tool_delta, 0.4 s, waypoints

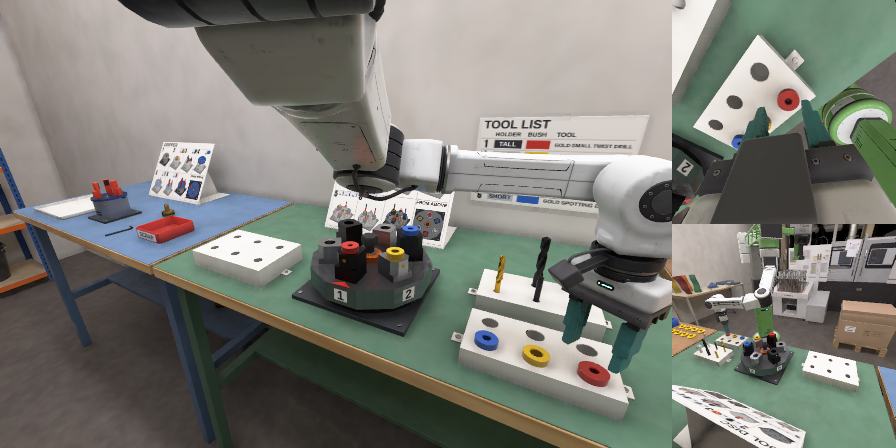R 350 331 343, 0 100 0, 40 0 -92, 48. Base. Camera 415, -1 36 93, 100 4 0

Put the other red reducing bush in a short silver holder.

R501508535500500500500 B500500500
